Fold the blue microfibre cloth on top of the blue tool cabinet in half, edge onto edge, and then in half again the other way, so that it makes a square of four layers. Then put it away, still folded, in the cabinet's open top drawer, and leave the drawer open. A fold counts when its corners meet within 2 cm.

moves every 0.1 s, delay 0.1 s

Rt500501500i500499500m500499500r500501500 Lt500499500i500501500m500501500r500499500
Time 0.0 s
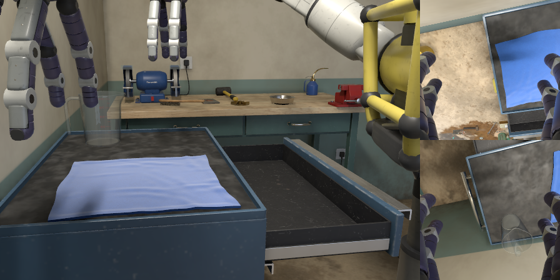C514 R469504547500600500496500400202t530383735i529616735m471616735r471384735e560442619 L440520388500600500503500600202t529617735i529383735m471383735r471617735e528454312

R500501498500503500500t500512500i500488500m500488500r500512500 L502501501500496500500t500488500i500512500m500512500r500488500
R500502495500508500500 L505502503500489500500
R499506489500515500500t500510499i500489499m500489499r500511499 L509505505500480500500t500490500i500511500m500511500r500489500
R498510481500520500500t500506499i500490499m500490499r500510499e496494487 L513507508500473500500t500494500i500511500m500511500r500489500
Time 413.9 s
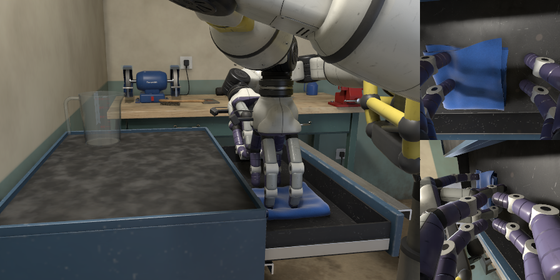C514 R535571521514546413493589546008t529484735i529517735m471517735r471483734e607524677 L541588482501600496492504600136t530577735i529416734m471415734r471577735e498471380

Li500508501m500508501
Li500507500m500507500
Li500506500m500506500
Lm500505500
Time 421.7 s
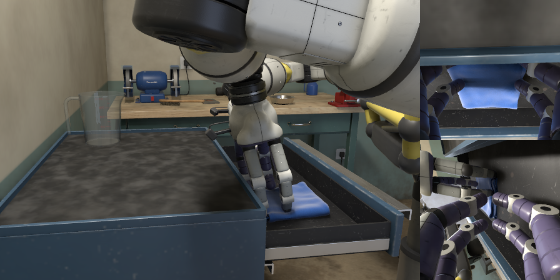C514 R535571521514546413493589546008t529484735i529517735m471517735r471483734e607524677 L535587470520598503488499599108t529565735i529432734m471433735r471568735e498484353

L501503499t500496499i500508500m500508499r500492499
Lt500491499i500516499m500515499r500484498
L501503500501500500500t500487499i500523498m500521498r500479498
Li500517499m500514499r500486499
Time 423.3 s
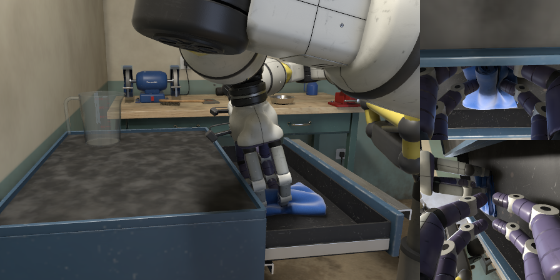C514 R535571521514546413493589546008t529484735i529517735m471517735r471483734e607524677 L535588470520598504487499599041t529534733i529467732m471467733r471533732e498484352

Lt500499501i500499501r500500501
L500501501500501500500t500503501i500496501m500497501r500504501
L499499503499502500500t500516502i500483503m500484502r500516502
L499498504t500513501i500486502m500487501r500513501
L500498503t500522501i500475502m500477501r500523501
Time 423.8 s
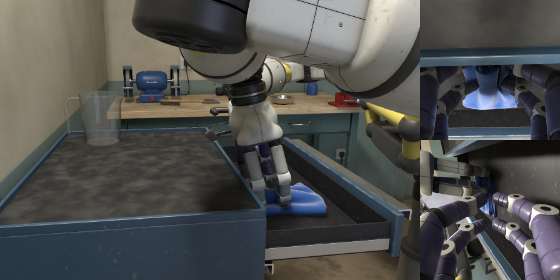C514 R535571521514546413493589546008t529484735i529517735m471517735r471483734e607524677 L534587470520598503488500599058t529543735i529460734m471459734r471542734e498484354

L500498500t500506500i500490500m500492500r500508500
Lt500514500i500480500m500485500r500515500
L500499500t500506500i500488500m500493500r500507500
L500499500t500518500i500475499m500482500r500518500
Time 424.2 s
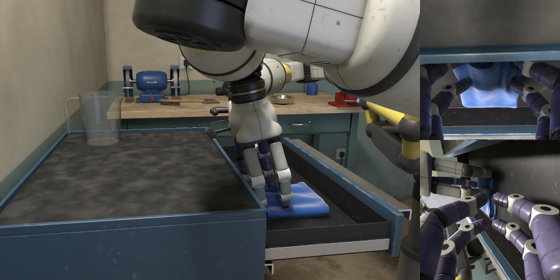C514 R535571521514546413493589546008t529484735i529517735m471517735r471483734e607524677 L534586471520598502489500599094t529559735i529440735m471442735r471558735e498483354

L500499500t500507500i500487499m500492500r500508500
Lt500511500i500487499m500488500r500511500
Li500498500r500506500
Li500501501
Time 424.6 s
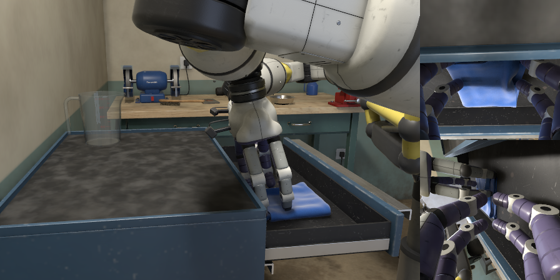C514 R535571521514546413493589546008t529484735i529517735m471517735r471483734e607524677 L534586471520598503489500599125t529572735i529422734m471428735r471572735e498483354

Li500503501
hold
hold
Li500501500
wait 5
L500499500
L500498500
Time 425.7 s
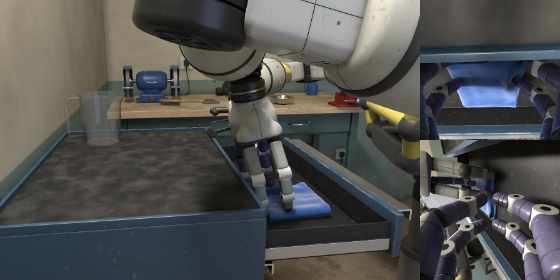C514 R535571521514546413493589546008t529484735i529517735m471517735r471483734e607524677 L534586471520598503489500599125t529575735i529424735m471425735r471575735e498483354

L500498500
L500497500
L500496500
L500495500
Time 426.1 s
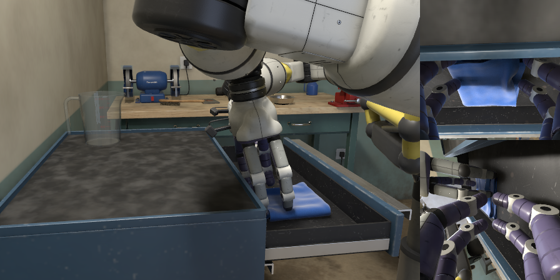C514 R535571521514546413493589546008t529484735i529517735m471517735r471483734e607524677 L534585471520598503489500599125t529575735i529424735m471425735r471575735e498483354

L500494500
L500493500
L500493500
L500494500
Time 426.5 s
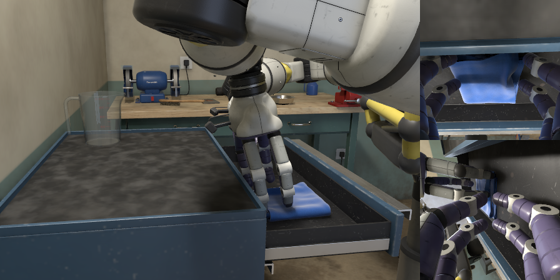C514 R535571521514546413493589546008t529484735i529517735m471517735r471483734e607524677 L534582471520598503489500599125t529575735i529424735m471425735r471575735e498481353

L500495500
L500496501
hold
L500500500
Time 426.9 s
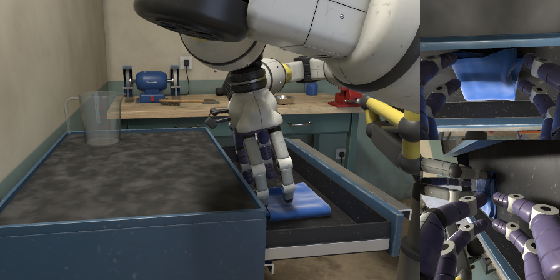C514 R535571521514546413493589546008t529484735i529517735m471517735r471483734e607524677 L534580471520598503489500599125t529575735i529424735m471425735r471575735e499481353

hold
hold
L506496499499500502500t500498500i500504500m500504500r500496500
L511492499499500504500t500490499i500514499m500514499r500486499
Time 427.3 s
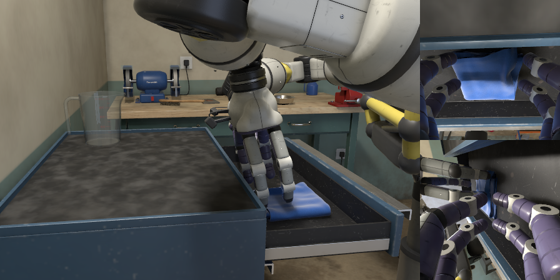C514 R535571521514547413493589546008t529484735i529517735m471517735r471483734e607524677 L535580470520598502488500599124t529575735i529425735m471425735r471574735e499480354

L514489499499500506500t500496500i500505500m500505500r500495500
L513491499499500506500t500496500i500504500m500504500r500497500e504480507
L512494499499500505500t500496500i500506500m500505500r500495500e504482508
L511497500499500505500t500491499i500514499m500514499r500486499e503485509
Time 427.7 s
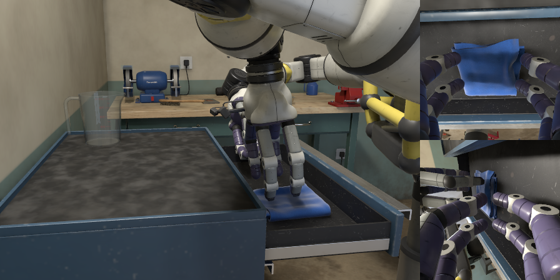C514 R535571521514546413493589546008t529484735i529517735m471517735r471483734e607524677 L540576470511599501488500599108t529568735i529434734m471434735r471566735e501472357

L511499500499500505500t500499500i500501500m500501500r500499500e502488510
L510500500499501505500t500491499i500512499m500512499r500488499e502487510
L510500500499501504500t500498500i500498500m500497500r500503500
L509500500500501504500t500495500i500501500m500501500r500499500
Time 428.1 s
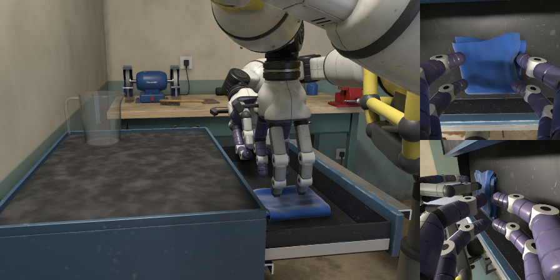C514 R535571521514546413493589546008t529484735i529517735m471517735r471483734e607524677 L544576470503600500489500599089t529559734i529445734m471445734r471555734e502466362

L509500501500501504500
L508500501499501504500t500496501i500503501m500503501r500497501
L508500502499501504500t500494499i500510499m500510499r500490499
R499500500 L506500502499501504500t500496500i500504500m500504500r500496500
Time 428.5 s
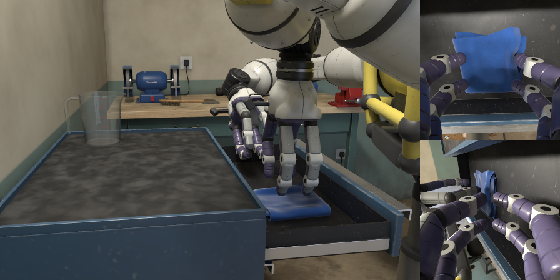C514 R535571521515546413493589546008t529484735i529517735m471517735r471483734e607524677 L548576470496600499490500599084t529555734i529445734m471445734r471555734e503462367

R493500496502500500500 L505500502500501504500t500495499i500506499m500506499r500494499
R486500492504500501500 L505500502500501503500t500487498i500516497m500516497r500484497
R483500487506500501500 L504500502500501503500t500498500i500503500m500503500r500497500
R485500485507500501500 L503500503500501503500t500491499i500513498m500514498r500486498
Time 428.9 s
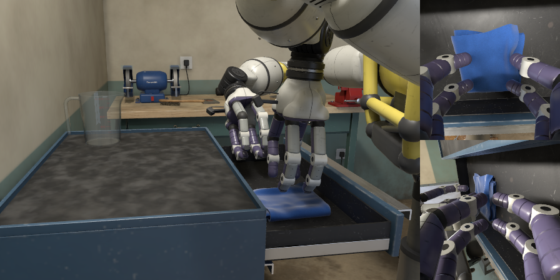C514 R530572518515550415492586550008t529484735i529517735m471517735r471483734e600523674 L549576471491600499491500600062t529545733i529458732m471458732r471542732e504459372

R488501483508500502500 L503500504500500504500t500503502i500497502m500497502r500503502
R491501483508501502500 L502500504499500504500t500495500i500507500m500507500r500493500
R494501482507501502500 L502501504499501503500t500499501i500496502m500496502r500504502
R496501482507501503500 L503501505500501503500t500494499i500508499m500508499r500492499
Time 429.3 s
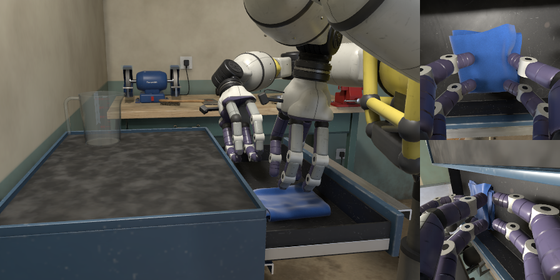C514 R526573511514559421491580559008t529484735i529517735m471517735r471483734e588519669 L550576473485599498492501600057t529543734i529460733m471460734r471540734e505456379

R497502483507502503500e482483491 L502501505500501503500t500497501i500499501m500499501r500501501
R499501484507502503500 L503501506500500504500t500495499i500509498m500509498r500491498
R500500484506502504500 L503501507500500504500t500498501i500500501m500500501r500500501e504491516
R500500485506503504500 L503501508500501503500t500495499i500507499m500508499r500492499e504491516
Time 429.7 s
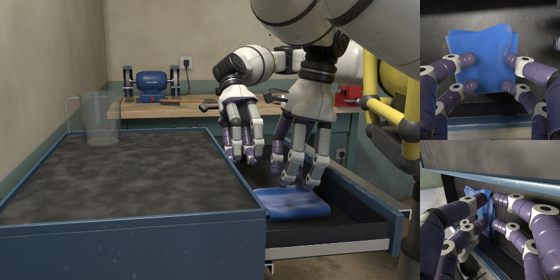C514 R525574504510567427489574566008t529484735i529517735m471517735r471483734e580512665 L551577475480598498492501600048t529538734i529465733m471465733r471535733e507453385

R502501484506503504500 L502502508500501503500t500486496i500518495m500519495r500481495
R502502485506503504500 L502503508500501503500t500496501i500503501m500503501r500497501
R502502485506503504500 L502503508501500502500t500499502
R501501486505503503500 L501503509501500502500t500500501i500500501m500501501r500499501
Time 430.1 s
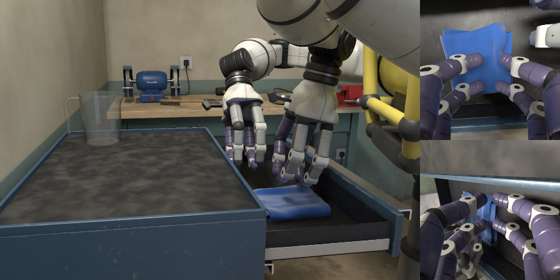C514 R525575498503574433489567573008t529484735i529517735m471517735r471483734e574505660 L552578479476597498493501600035t529532734i529471733m471471734r471528734e508451392

R502501486505503503500 L500503508t500488496i500518494m500518494r500481494
R502501487505503503500 L499504508500500501500t500497499i500503499m500503499r500497499
R502502487504503503500 L499504507t500491498i500511497m500510497r500490497
R502503488504502503500 L499504506t500502503i500495504m500494504r500506504
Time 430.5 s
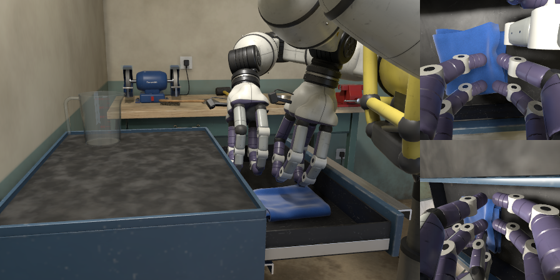C514 R526576492498578438490562578008t529484735i529517735m471517735r471483734e567499655 L551579482475597497492501600020t529525732i529479731m471480731r471520731e508451397

R502504489504501502500 L499502504t500501502
R501504489503501501500e487489487 Lt500500503i500497504m500497504r500503504
R501505491502501501500e490491489 Lt500497500i500501501m500501501r500499501
R502506492502500501500 Lt500496500
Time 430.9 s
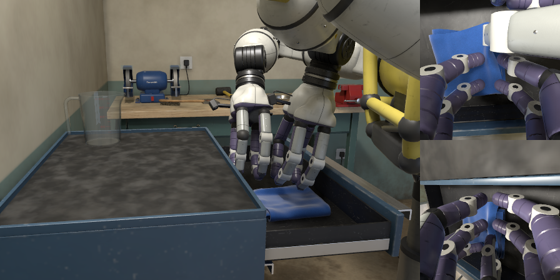C514 R526578488495581442490558581008t529484735i529517735m471517735r471483734e562495650 L551580483475597498492501600019t529523735i529478735m471478735r471521735e508452398

R501507494 Lt500494498i500508497m500509497r500491497
R501507495501500500500 Lt500501500i500501500m500501500r500499500
R501505497 Lt500496499i500506498m500506498r500494498
Lt500501501i500497501m500496501r500504501
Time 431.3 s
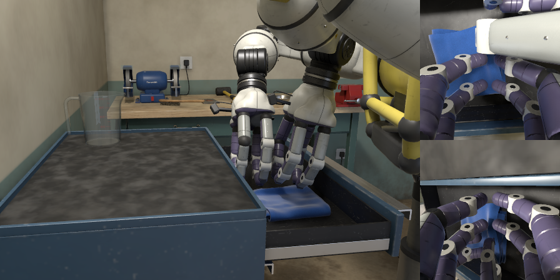C514 R526581486495582443490556582008t529484735i529517735m471517735r471483734e559494647 L551580483475597498492500600012t529520734i529482733m471483733r471517733e508452398

Li500497501m500497501
hold
Lr500502501
R500502500 L500502500
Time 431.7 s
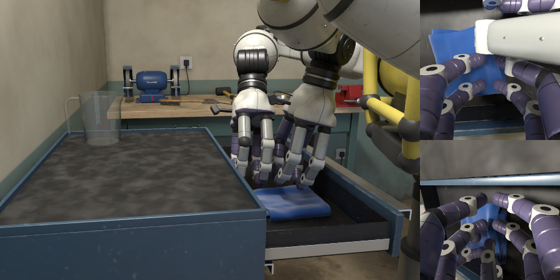C514 R526581486495582443490556582008t529484735i529517735m471517735r471483734e559494647 L551580483475597498492500600014t529520734i529480734m471480734r471520734e508452398

R500505500 L500503501
R500507500 L500504501
R500506500 L500503501
L500502500
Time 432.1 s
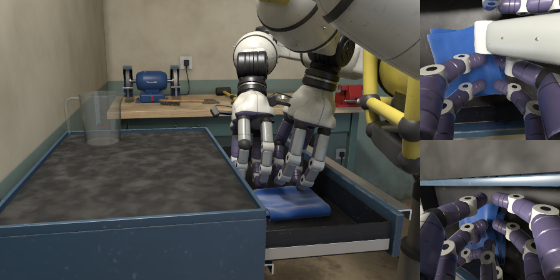C514 R527583486495582443490556582008t529484735i529517735m471517735r471483734e559496647 L551581484475597498492500600014t529520734i529480734m471480734r471520735e508453399

hold
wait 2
R500501500
R500502499
R500504499
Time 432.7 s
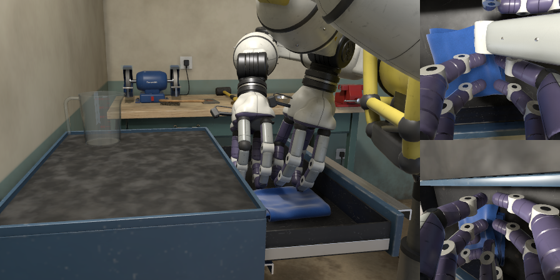C514 R527583486495582443490556582008t529484735i529517735m471517735r471483734e559496647 L551581483475597498492500600014t529520734i529480734m471480734r471520735e508453399

R500504500
R500504500
R500503500
R500503500
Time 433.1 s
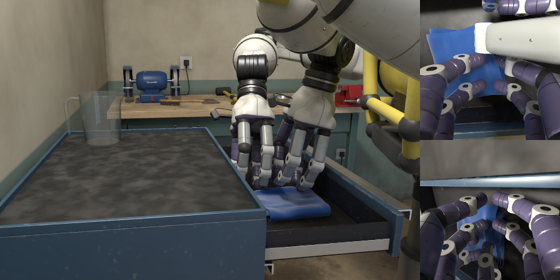C514 R527585485495582443490556582008t529484735i529517735m471517735r471483734e558497646 L551581483475597498492500600014t529520734i529480734m471480734r471520735e508453399

R500503500
R500504500
R500504500m500501500
R500503500
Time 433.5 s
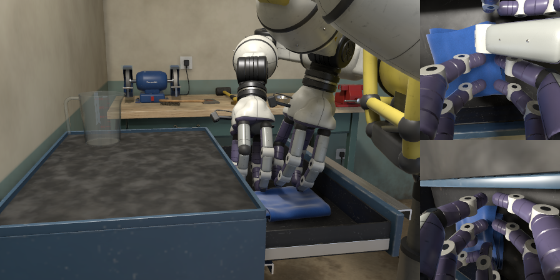C514 R527586485495582443490556582008t529484735i529517735m471515734r471483734e558498646 L551581483475597498492500600014t529520734i529480734m471480734r471520735e508453399

R500502500
Rm500503501
Rm500504501
Rm500505501
L500501500
Rm500505502 L500502500
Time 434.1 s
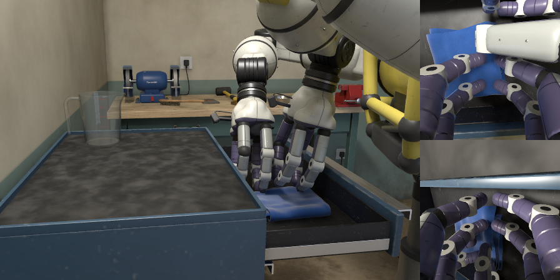C514 R526586485495582443490556582008t529484734i529517735m471515733r471483734e558498646 L551581483475597498492500600014t529520734i529480734m471480734r471520735e508453399

Rm500505502 L500503500
Rm500506503 L500504500
L500504500
Rm500506503 L500503500
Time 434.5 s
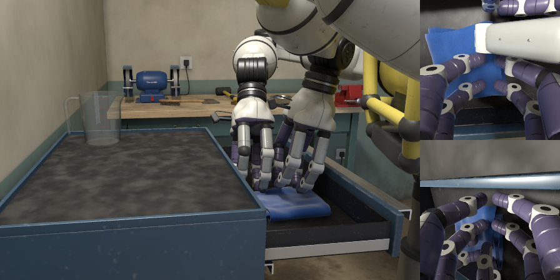C514 R527586485495582443490556582008t529484734i529517735m471515734r471483734e558498646 L551583483475597498492500600014t529520734i529480734m471480734r471520735e508454399

L500503500
Rm500506503 L500503500
Rm500507503 L500504500
L500504500
